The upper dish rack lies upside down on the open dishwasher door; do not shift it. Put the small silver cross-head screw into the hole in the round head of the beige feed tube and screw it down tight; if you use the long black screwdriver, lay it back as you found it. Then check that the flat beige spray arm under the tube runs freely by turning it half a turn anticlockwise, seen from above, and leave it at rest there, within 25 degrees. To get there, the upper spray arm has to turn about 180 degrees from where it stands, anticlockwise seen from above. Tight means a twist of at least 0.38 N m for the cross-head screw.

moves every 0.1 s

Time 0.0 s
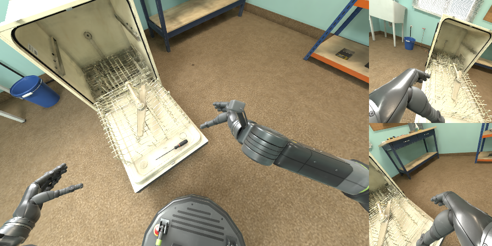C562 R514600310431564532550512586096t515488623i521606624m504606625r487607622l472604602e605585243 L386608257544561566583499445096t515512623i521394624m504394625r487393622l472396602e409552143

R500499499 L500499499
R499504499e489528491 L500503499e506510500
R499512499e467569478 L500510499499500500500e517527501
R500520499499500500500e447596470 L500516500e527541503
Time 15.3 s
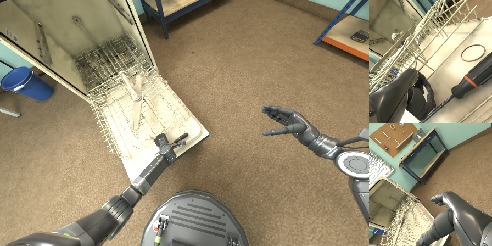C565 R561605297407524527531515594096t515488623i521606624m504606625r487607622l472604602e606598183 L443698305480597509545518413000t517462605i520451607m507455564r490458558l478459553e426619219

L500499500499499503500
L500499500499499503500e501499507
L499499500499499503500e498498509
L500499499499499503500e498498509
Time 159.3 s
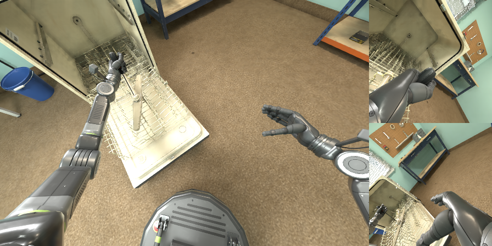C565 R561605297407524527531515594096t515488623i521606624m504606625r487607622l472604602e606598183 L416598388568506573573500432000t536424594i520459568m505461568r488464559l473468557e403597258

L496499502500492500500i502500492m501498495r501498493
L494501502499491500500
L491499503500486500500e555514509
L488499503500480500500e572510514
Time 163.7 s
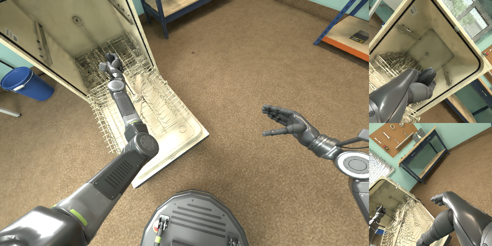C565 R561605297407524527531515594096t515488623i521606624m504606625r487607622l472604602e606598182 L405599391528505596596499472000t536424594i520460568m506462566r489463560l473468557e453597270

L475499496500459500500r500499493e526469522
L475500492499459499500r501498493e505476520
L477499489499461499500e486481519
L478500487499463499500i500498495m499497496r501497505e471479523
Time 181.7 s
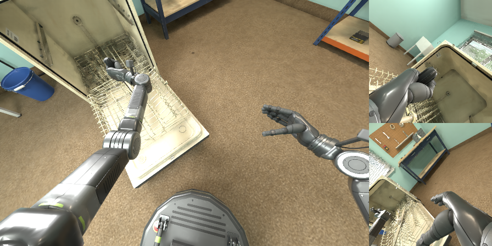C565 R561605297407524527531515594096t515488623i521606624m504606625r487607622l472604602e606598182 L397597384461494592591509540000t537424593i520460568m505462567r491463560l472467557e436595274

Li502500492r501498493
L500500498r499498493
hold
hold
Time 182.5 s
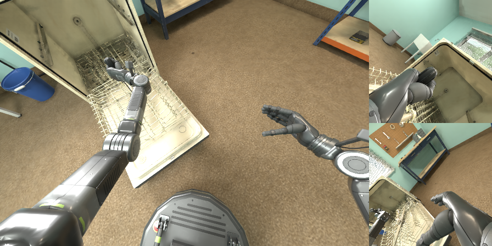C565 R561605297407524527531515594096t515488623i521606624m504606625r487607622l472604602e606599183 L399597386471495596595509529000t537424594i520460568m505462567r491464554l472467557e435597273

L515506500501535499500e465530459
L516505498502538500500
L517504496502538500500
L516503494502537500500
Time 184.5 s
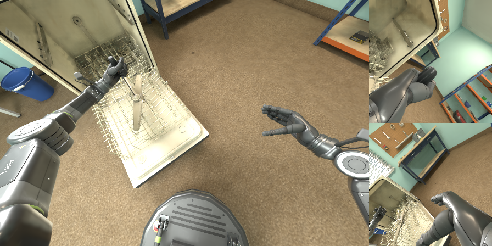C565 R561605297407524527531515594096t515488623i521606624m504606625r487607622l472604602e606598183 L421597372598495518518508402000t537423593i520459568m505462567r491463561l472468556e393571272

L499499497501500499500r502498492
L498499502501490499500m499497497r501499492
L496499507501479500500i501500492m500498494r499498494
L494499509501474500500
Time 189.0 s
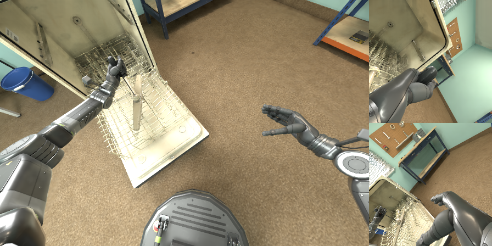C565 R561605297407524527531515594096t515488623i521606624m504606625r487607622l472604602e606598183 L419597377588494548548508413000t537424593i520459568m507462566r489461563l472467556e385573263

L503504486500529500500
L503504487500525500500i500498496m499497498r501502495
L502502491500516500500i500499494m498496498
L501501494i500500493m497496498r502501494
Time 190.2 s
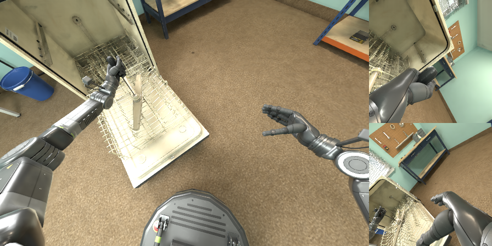C565 R561605297407524527531515594096t515488623i521606624m504606625r487607622l472604602e607598182 L418597379580493559560508420000t537423593i520460568m504462566r491464555l472468556e385578259

L495499506501479501500e521538486
L495498506501480501500
L494498505501480501500
L492499504501480500500e541536495
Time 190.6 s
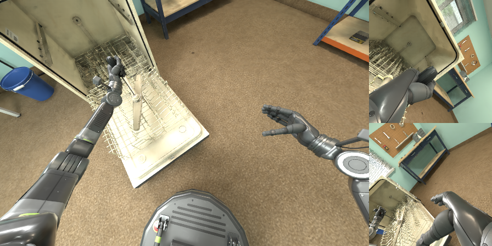C565 R561605297407524527531515594096t515488623i521606624m504606625r487607622l472604602e606598182 L415597382560494579580508440000t537423593i520460567m503462566r491464554l472467556e397595253

L492498504501480500500e533522502
L492499504500479500500e530514506
L490499504500476500500e533512510
L487499503500469500500e540508516
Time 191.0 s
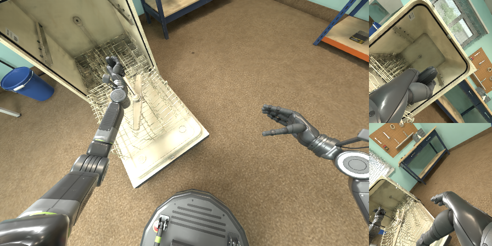C565 R561605297407524527531515594096t515488623i521606624m504606625r487607622l472604602e606598183 L410597385535494593594508465000t537424593i520460567m503462566r491464554l472467556e409603254

L485499502500464501500
L485499500501463501500
L484499498501463500500
L483500496501462500500
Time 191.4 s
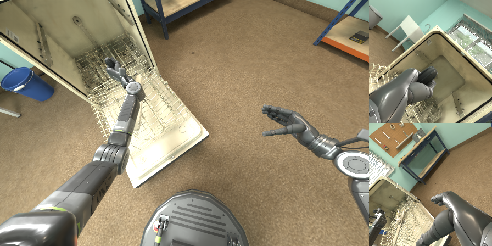C565 R561605297407524527531515594096t515488623i521606624m504606625r487607622l472604602e606598183 L401598385486494599599508514000t537424593i520460567m503462566r491464554l472467556e426602265

L487499496501470500500
L495499497501484500500
hold
Li501498496m502497498r499498505
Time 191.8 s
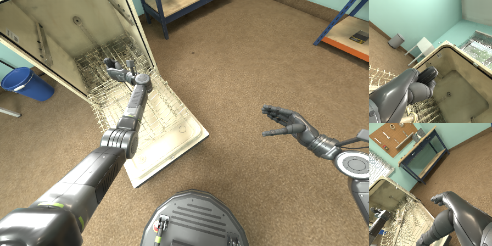C565 R561605297407524527531515594096t515488623i521606624m504606625r487607622l472604602e606598183 L397598384460495592591508540000t537424593i520460567m503462566r491464554l472467557e435594275

Li501499495m503497497r498498505
Li501500494m503497497r497498505
L500502499i502500492m503497496r497496504
L500505499501502500500r498495503
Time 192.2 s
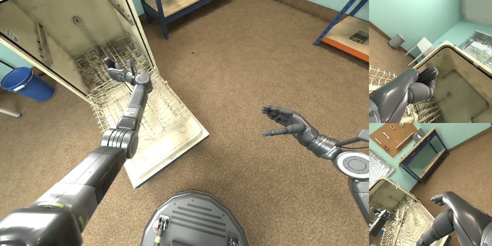C565 R561605297407524527531515594096t515488623i521606624m504606625r487607622l472604602e606598183 L397598384460495591591509540000t537424593i520460568m506462567r489464560l472467557e435594275

L505505501501514500500i502500492m501498495r500495501
L511505502502526500500e472527469
L515505501502534499500e461527462
L517504500502537499500
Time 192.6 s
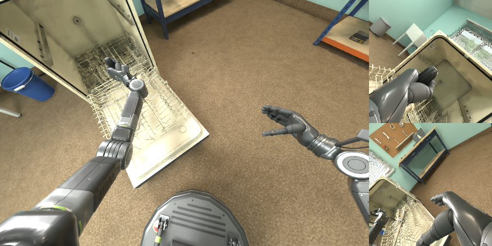C565 R561605297407524527531515594096t515488623i521606624m504606625r487607622l472604602e606599183 L402598386488496599599509512000t537424593i520460568m507462566r489461562l472467557e426602265

L517503497503538500500
L517503495503538500500
L514503494502533499500
L511502493501528499500
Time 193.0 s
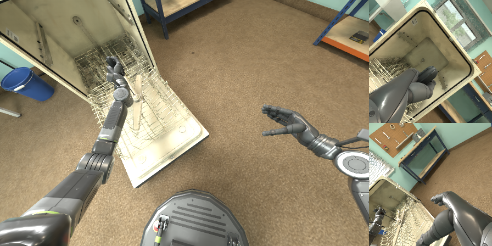C565 R561605297407524527531515594096t515488623i521606624m504606625r487607622l472604602e606599183 L410598385536495593593509465000t537424593i520459568m507462566r489461562l472467556e409603255

L510502493502524499500e464482495
L510502492502523499500e457470501
L510502491501523499500i500499495m497497497r502501494e452457507
L510502489501524500500i500499494r503501494
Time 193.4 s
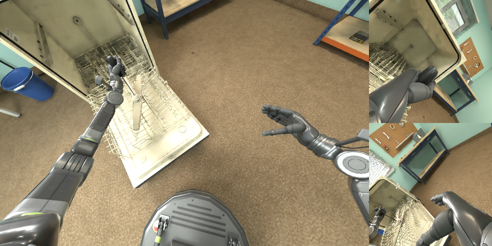C565 R561605297407524527531515594096t515488623i521606624m504606625r487607622l472604602e606598183 L415598383562495578578508438000t537424593i520459568m507462567r489461562l472467556e395593255

L508502488501524500500i500500492m497497496r504500494
L507503487501526499500m497498495r503499493
L505504487501529499500i501500492m498498495r501498493
L504504486500530500500m500498494r498498494
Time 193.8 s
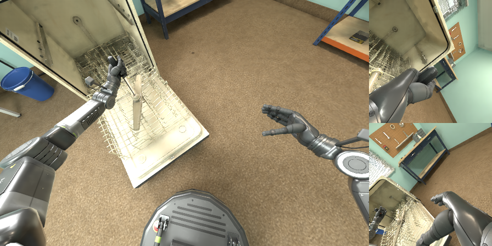C565 R561605297407524527531515594096t515488623i521606624m504606625r487607622l472604602e606598183 L419598378584493554554509416000t537423593i520459568m504462566r493464557l472468556e385576262

L503505485500530500500
L503505485500529500500
L502504488500523501500
L501501492500513501500
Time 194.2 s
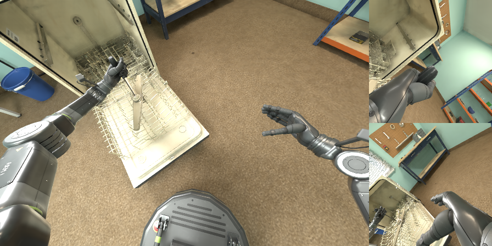C565 R561605297407524527531515594096t515488623i521606624m504606625r487607622l472604602e606599183 L421598373598494521522508403000t537423593i520459568m504462566r491464555l472468556e392571272

L499500495
L498498496
L498498500501495500500
L497498505501484500500
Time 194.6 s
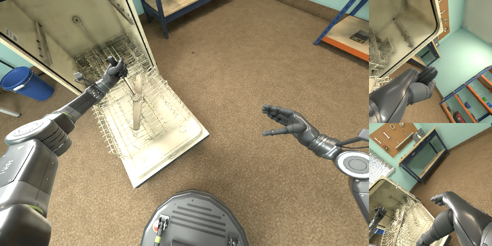C565 R561605297407524527531515594096t515488623i521606624m504606625r487607622l472604602e606598182 L421597372598494521521508403000t537423593i520459568m504462566r491464554l472468556e391570270

L496498508501477500500
L495499509501474500500
L495499510501473501500
L495499509501473501500e506532481
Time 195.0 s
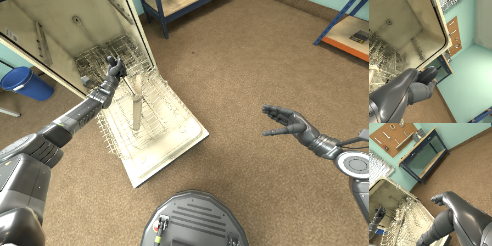C565 R561605297407524527531515594096t515488623i521606624m504606625r487607622l472604602e607598182 L419597378584493554554508416000t537423593i520460568m504462566r491464554l472468556e385575261

L495499507501476501500
L494499506501478501500
L493499506501479500500
L492499505501479500500e541541493
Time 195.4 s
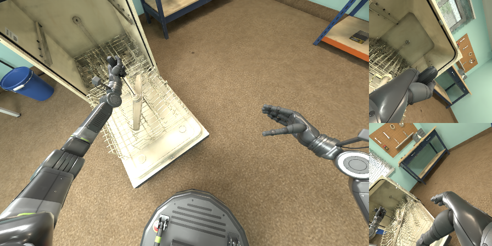C565 R561605297407524527531515594096t515488623i521606624m504606625r487607622l472604602e607598182 L415598382563494577577508437000t537423593i520460567m504462565r491464554l472467556e394592254

L491499504501479500500e535527499
L491499504500478500500e533519504
L490499504500476500500e534515508
L488499503500471500500
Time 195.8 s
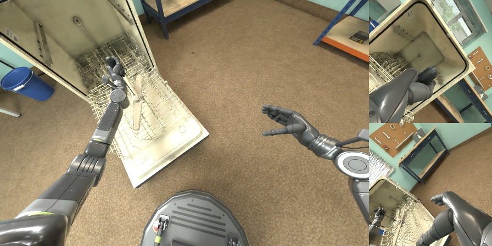C565 R561605297407524527531515594096t515488623i521606624m504606625r487607622l472604602e606598183 L410598384538494592592508463000t537423593i520460567m504463565r491464554l472467556e407602254

L485499503500466500500
L484499501500463500500
L484499499501462501500
L483499497501462501500
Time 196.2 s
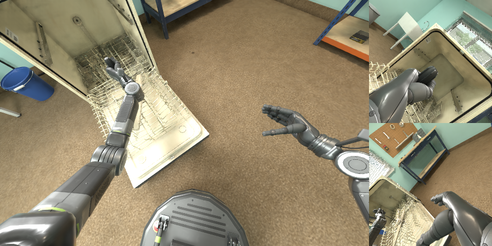C565 R561605297407524527531515594096t515488623i521606624m504606625r487607622l472604602e606598183 L402598385490494599599508511000t537423593i520460567m504463565r491464554l472467556e425602264

L486500496500467500500i501498495m502496498r499498505
L492502496500480500500i501499494m503496499
L499504498501496500500m503495499r498498505
L506504501501514500500i502500492r498496505
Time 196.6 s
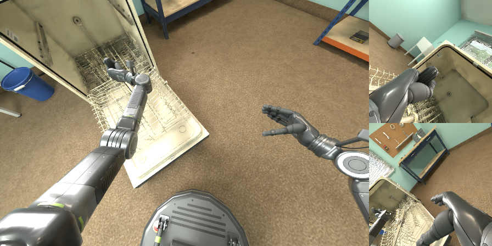C565 R561605297407524527531515594096t515488623i521606624m504606625r487607622l472604602e606598183 L397598385462495592592509539000t537423593i520459568m507461567r490464557l472467557e434594274

L512503502501528500500m501497497r498495504e469526467
L515503500502535500500m499498495r500494503e458525461
L517503499502537499500e455515465
L517503496502538500500e453505470
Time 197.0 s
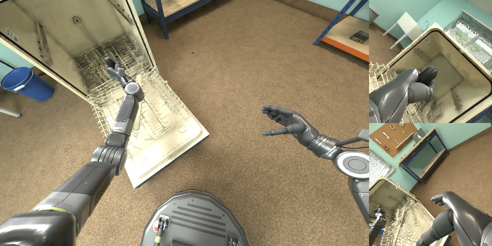C565 R561605297407524527531515594096t515488623i521606624m504606625r487607622l472604602e606598183 L404598386503495600600508497000t537423593i520460568m506461567r489461563l472467557e420603261

L517503494502537500500
L515502493502532500500
L512502492501527499500e463486491
L511502492501525499500e462479496
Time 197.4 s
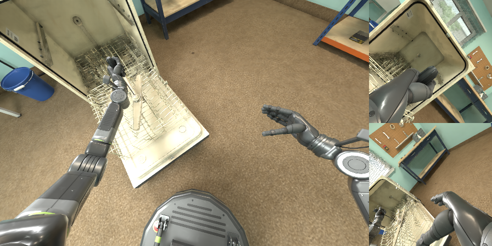C565 R561605297407524527531515594096t515488623i521606624m504606625r487607622l472604602e606598183 L412598384546494589589509455000t537423593i520460568m506462567r489460563l472467556e404600254

L510502492501523500500e459468503
L509502492500522500500e459457510
L507502491500523499500
L506502490500524499500i500499495m499497496r501502495
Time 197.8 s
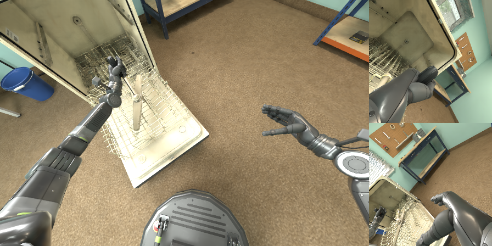C565 R561605297407524527531515594096t515488623i521606624m504606625r487607622l472604602e606598183 L417598381570494571571509430000t537423593i520460568m506462567r489460563l472467556e389585257

L505503488501527499500i500499494m498498496
L505503487500529499500i500500492m498498495r501501494
L504504486499530500500i501500492r501500493
L503504485500529500500m499498494r500499492
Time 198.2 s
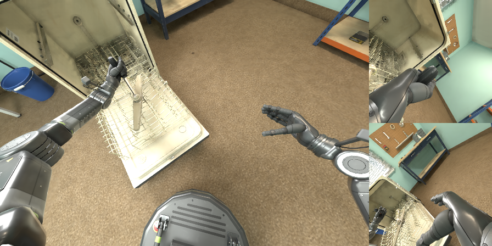C565 R561605297407524527531515594096t515488623i521606624m504606625r487607622l472604602e606599183 L420598376591493542542509410000t537423593i520460568m505462566r491463560l472468556e386572265

L502504486500527500500i502500492
L501502490499519501500
L500501494
L499499496
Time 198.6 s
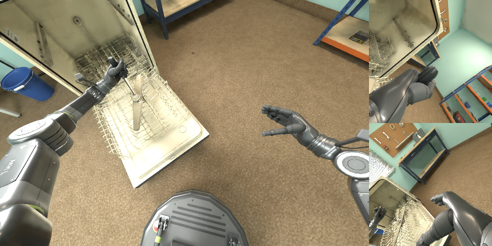C565 R561605297407524527531515594096t515488623i521606624m504606625r487607622l472604602e606598183 L421598372598494518519508402000t537423593i520459568m505462566r491464555l472468556e393571272

L498498497501500500500
L497498502501491500500
L496498507501480500500
L495498509501475500500
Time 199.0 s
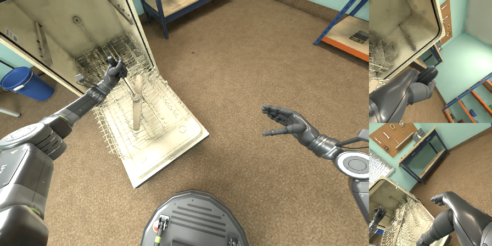C565 R561605297407524527531515594096t515488623i521606624m504606625r487607622l472604602e606598182 L420598374595493531532508405000t537423593i520460567m505462566r491464555l472468556e387571267

L495498509501473501500
L495498510501472501500
L495499508500474501500e508533482
L495499507500478501500e517538485
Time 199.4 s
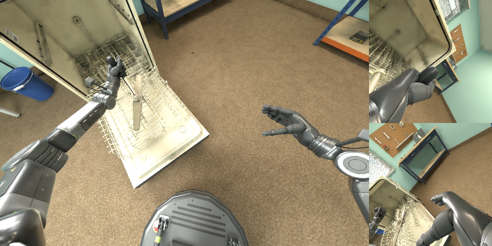C565 R561605297407524527531515594096t515488623i521606624m504606625r487607622l472604602e607598182 L418598379577493564564508424000t537424593i520460567m504462566r491464554l472467556e386580258

L494497506500479501500i500498495m502496498r499498505e527543487
L493498506501479501500i501499494
L491498504501479500500m503496499r499497505e537534496
L491499504500478500500i501500492r499495504e533524502
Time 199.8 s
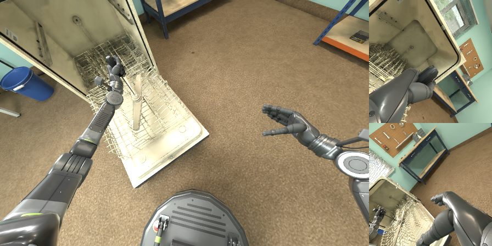C565 R561605297407524527531515594096t515488623i521606624m504606625r487607622l472604602e607598182 L414597382555493583583508445000t537423593i520459568m506461567r490464558l472467557e398596253

L491499504500476500500i502500492m501497496r500494503e531516507
L489499505500472501500m499498495
L486498504500467501500
L485499502500464500500
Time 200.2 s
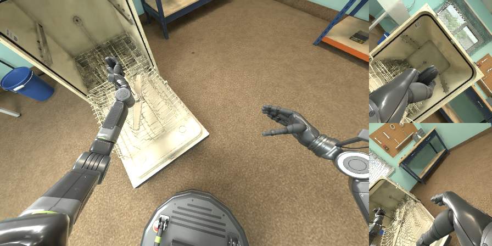C565 R561605297407524527531515594096t515488623i521606624m504606625r487607622l472604602e606598182 L407598385521494598598508480000t537423593i520460568m506462567r490461563l472467556e411602257

L484499500500462500500
L484498499500463500500
L485498497500464500500
L491498497500474500500
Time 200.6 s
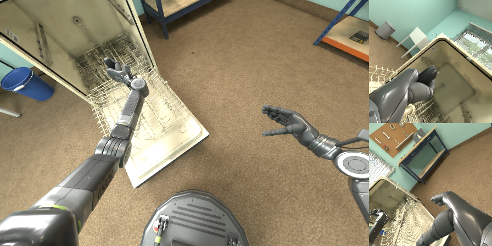C565 R561605297407524527531515594096t515488623i521606624m504606625r487607622l472604602e606598182 L398598385470494595595508530000t537423593i520460567m506462566r490461563l472467557e429597271

L497497497501487501500
Li500498495m499497496r500502495
L500498499501499500500i500499494m498497496
Lm497497496r499501494
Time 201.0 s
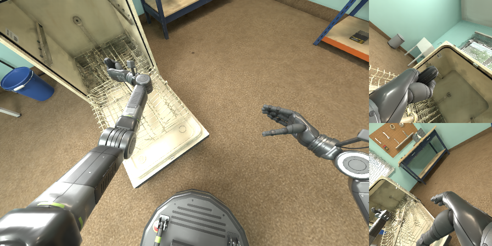C565 R561605297407524527531515594096t515488623i521606624m504606625r487607622l472604602e606598182 L397598384460494592591509540000t537423593i520460568m505462566r490463561l472467557e433593275

L500498499i501500492r499499493
L500499499i502500492m499498495r499499493
L499502499i503500492m501498495r500498493
L501504499500504499500
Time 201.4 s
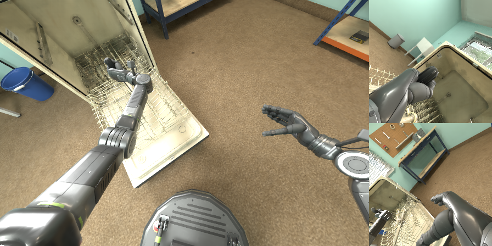C565 R561605297407524527531515594096t515488623i521606624m504606625r487607622l472604602e606598182 L397598384460494591591509540000t537424593i520460567m504462566r489464555l472467557e433593275

L505505501500516499500
L510504501501528500500e465526466
L515503500501536500500e455523462
L518503499501538500500e452513465
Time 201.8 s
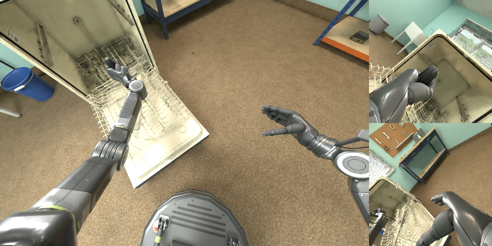C565 R561605297407524527531515594096t515488623i521606624m504606625r487607622l472604602e606599183 L402598386491495599599508509000t537424593i520460567m505462566r490464554l472467557e422601265

L518503497501539500500
L517502494502539500500
L515502492501534500500
L512503492501528500500
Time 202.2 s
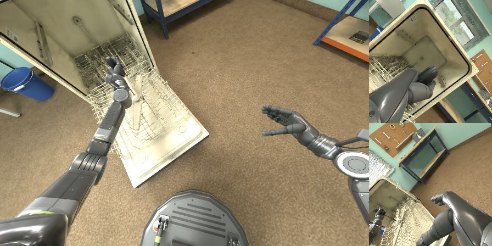C565 R561605297407524527531515594096t515488623i521606624m504606625r487607622l472604602e606598183 L411598385539494592592508461000t537424593i520460567m505462566r490464554l472467556e405600255

L511503493501524500500e467479498
L507503493500520500500
L504501494500512499500
L502499496
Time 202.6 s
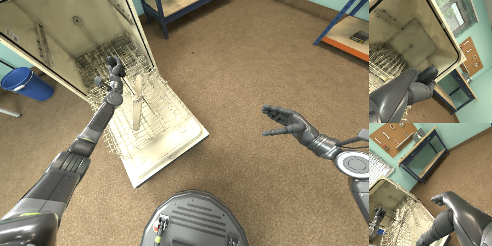C565 R561605297407524527531515594096t515488623i521606624m504606625r487607622l472604602e606598183 L414598383560495579580508440000t537424593i521460567m505462566r490464554l472467556e395593254

L502498497
L500497498501498500500e501500500
L496497500502490500500e512509500
L494497502502483501500e521514502
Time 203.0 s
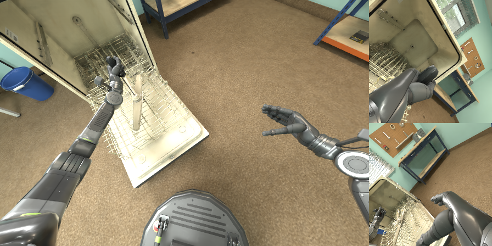C565 R561605297407524527531515594096t515488623i521606624m504606625r487607622l472604602e607598183 L414598383556494583583508444000t537424593i520460567m505462566r490464553l472467556e396595254

L492498503501479501500e525515505
L489498504500473500500e531513510
L485498504500467500500
L484498502500463501500
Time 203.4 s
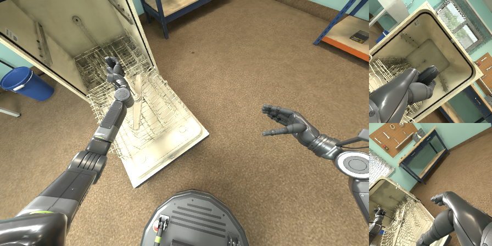C565 R561605297407524527531515594096t515488623i521606624m504606625r487607622l472604602e606598182 L407598385523494597597508478000t537424593i520460567m505462566r490464553l472467556e408600257

L483498499500462501500
L484498497500462500500
L484499497500462500500
L490501497500473501500
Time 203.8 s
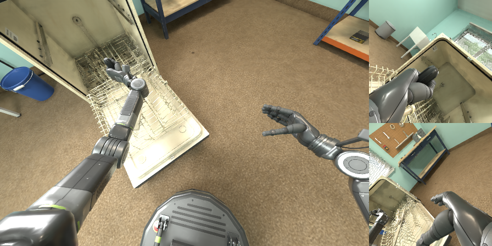C565 R561605297407524527531515594096t515488623i521606624m504606625r487607622l472604602e606598182 L398598385470494595595508530000t537424593i520460567m505462566r490464553l472467556e428597271

L497504497
L503505499501506500500
L508505501501522499500e472521474
L513505501500533500500
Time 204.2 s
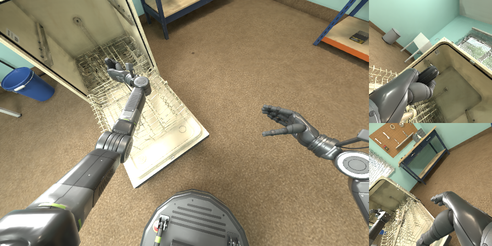C565 R561605297407524527531515594096t515488623i521606624m504606625r487607622l472604602e606598183 L399598385473494596596508528000t537424593i521460567m505462566r490464553l472467557e427597271

L516504500501537500500
L518503498501539500500
L518502496502540500500e446493474
L517502494502537500500e451485482
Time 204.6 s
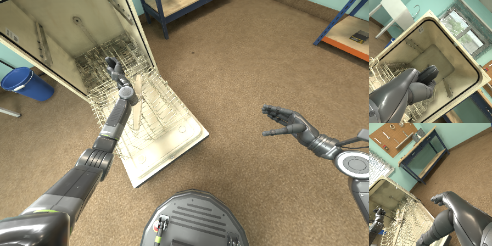C565 R561605297407524527531515594096t515488623i521606624m504606625r487607622l472604602e606598183 L408598385524494597597508477000t537424593i521460567m505462566r490464553l472467557e408600258

L513503493501531500500
L512502493500527500500
L510502493500524500500
L506501494500516500500
